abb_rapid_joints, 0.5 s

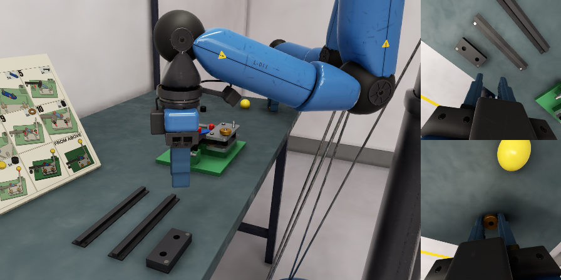R joints 45 1 92 0 -93 -79, 339 -471 18, 0 0 -100, 57 -82 0, 28. L joints 35 -15 125 0 -110 -1, 287 361 115, 0 0 -100, 57 -82 0, 32. Torso joints 819. Base. Camera 36 795 379, 38 -85 -37, -91 -42 3
T_ROB_R: MoveAbsJ [44.6,0.9,92.3,0.0,-92.9,-79.2], vmax, fine, tool0;
T_ROB_R: g_MoveTo 28.1;
T_ROB_L: MoveAbsJ [35.2,-15.1,125.4,0.1,-109.9,-0.5], vmax, fine, tool0;
T_ROB_L: g_MoveTo 32.2;
Set_torso [819.0];
Set_base [0.0,0.0,0.0];

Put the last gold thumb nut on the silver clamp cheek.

T_ROB_R: MoveAbsJ [44.8,0.8,93.5,0.0,-94.1,-79.5], vmax, fine, tool0;
T_ROB_R: g_MoveTo 22.6;
Set_base [-0.1,0.0,0.0];
